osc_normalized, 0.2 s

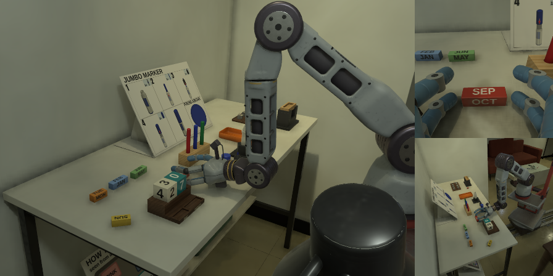R 864 -153 37, 86 -43 -26, -45 -89 -1, 71, tips 19 -44 147, 18 44 147, -18 44 147, -18 -44 146. Base. Camera 780 825 536, 2 -93 -37, -100 -4 5

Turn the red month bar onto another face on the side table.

[0.024, -0.008, -0.030, 0.000, 0.000, 0.000, -0.13, 0.000, 0.000, 0.000, 0.000, 0.000, 0.000, 0.000, 0.000, 0.000, 0.000, 0.000, 0.000, 0.000, 0.000, 0.000]
